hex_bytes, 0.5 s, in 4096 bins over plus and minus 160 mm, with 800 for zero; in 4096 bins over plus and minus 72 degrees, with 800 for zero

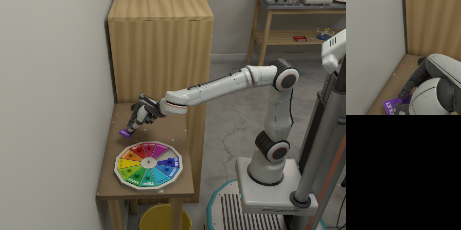R -174 802 1034, -61 79 -8, -12 1 99, 0, tips 21 51 176, 23 82 178, 10 64 91, -15 60 81, -31 59 73. Camera 881, 0 58 81, 100 0 0

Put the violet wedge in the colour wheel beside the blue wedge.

71F71875A9E47FD5C5FFF80680D8008077F27FF8018027F480480A7F3800800800
